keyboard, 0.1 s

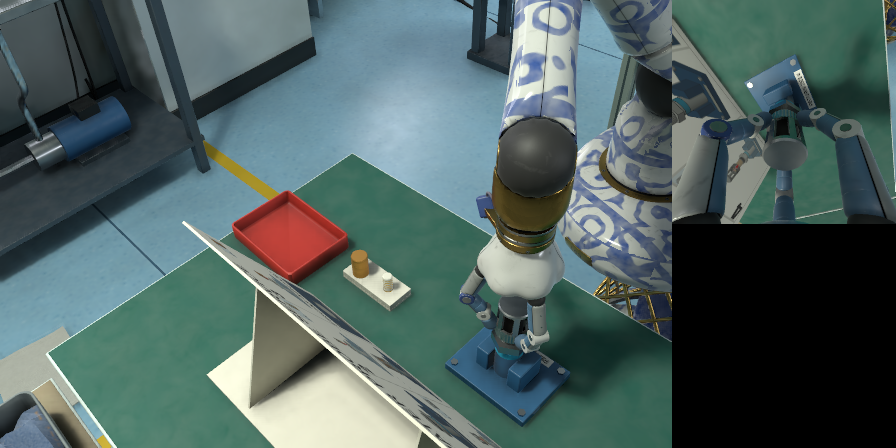R 147 659 494, 0 100 0, 97 0 -24, 33, tips 0 -24 146, 22 12 146, -21 13 146. Camera 1616, -7 69 72, 100 10 0

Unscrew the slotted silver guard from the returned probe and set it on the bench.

> q11 x15
